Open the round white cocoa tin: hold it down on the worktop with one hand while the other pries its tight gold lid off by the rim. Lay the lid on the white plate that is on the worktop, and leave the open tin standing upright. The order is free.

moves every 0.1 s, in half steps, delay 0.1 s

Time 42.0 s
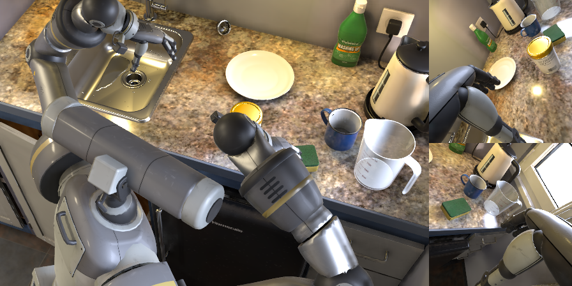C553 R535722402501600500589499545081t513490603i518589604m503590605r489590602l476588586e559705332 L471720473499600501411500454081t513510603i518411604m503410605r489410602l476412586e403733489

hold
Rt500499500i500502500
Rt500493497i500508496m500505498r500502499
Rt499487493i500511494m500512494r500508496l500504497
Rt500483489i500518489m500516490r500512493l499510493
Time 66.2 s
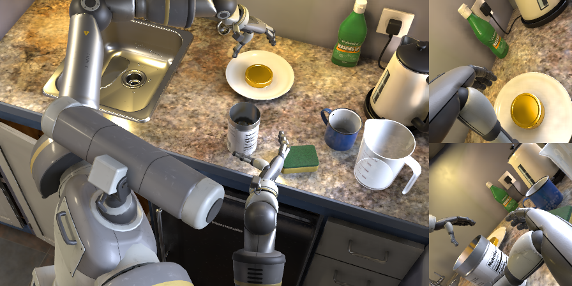C553 R534756443452500588588500548081t512476596i518602596m503603597r490603594l476600576e527798328 L532749518499600501411500454081t513518599i517403599m503402601r490402598l477406582e435699490

R507486470 L464472486
R506488472 L463478486
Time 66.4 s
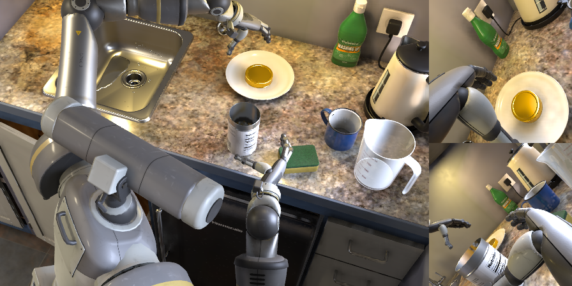C553 R534754440453500588588500547081t512476596i518602596m503603597r490603594l476600576e528797325 L528745516499600501411500454081t513518599i517403599m503402601r490402598l477406582e431698490

R506488472 L463484484
R504488476 L465488485
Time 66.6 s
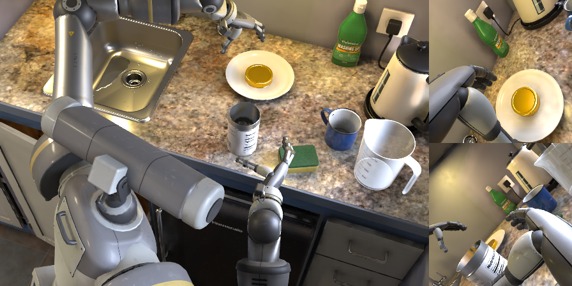C553 R535753437452500588588500548081t512476596i518602596m503603597r490603594l476600576e529796322 L523743514499600501411500454081t513518599i517403599m503402601r490402598l477406581e426699490

R503490479 L467492485
R501492483 L472494490
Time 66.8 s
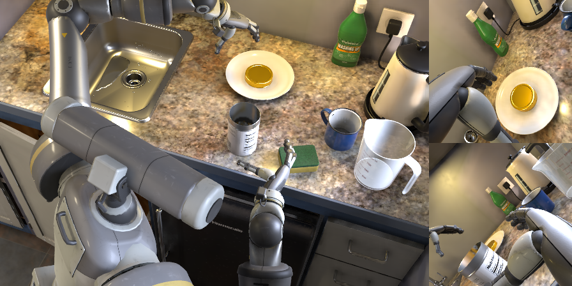C553 R535752434452500588588500548081t512476596i518602596m503603597r490603594l476600576e530795319 L520742513499600501411500454081t513518599i517403599m503402601r490402598l477406581e422701490

R500494485 L476494489
R502496490 L484498493
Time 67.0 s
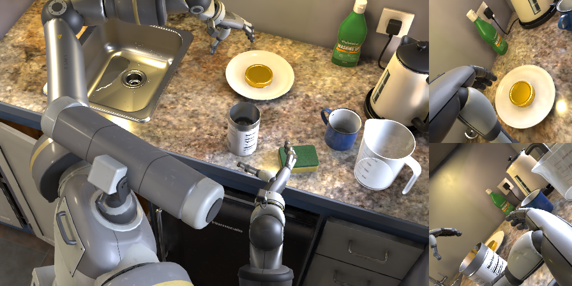C553 R536751432452500588588500548081t512476596i518602596m503603597r490603594l476600576e531795317 L517741511499600501411500454081t513518599i517403599m503402601r490402598l476406581e419703490

R500496496 L491500496
R501498498 L496500498
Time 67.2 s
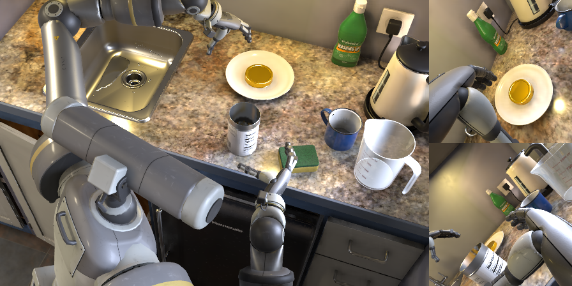C553 R536750431452500588588500548081t512476596i518602596m503603597r490603594l476600576e531794316 L515741511499600501411500454081t513518599i517403599m503402601r490402598l476406581e417704490

L498500499
hold
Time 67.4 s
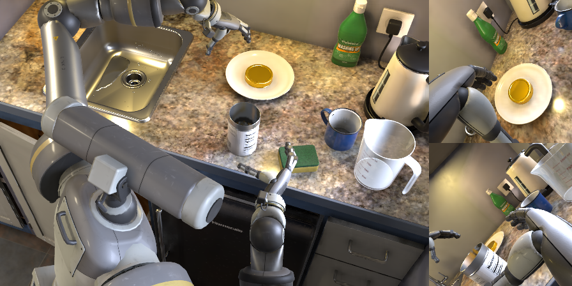C553 R536750431452500588588500548081t512476596i518602596m503603597r490603594l476600576e531794316 L515741511499600501411500454081t513518599i517403599m503402601r490402598l476405581e416705490

hold
hold
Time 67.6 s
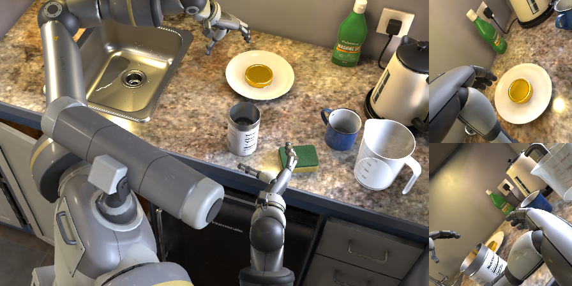C553 R536750431452500588588500548081t512476596i518602596m503603597r490603594l476600576e531794316 L515741510499600500411499454081t513518599i517403599m503402601r490402598l476405581e416705490

hold
hold
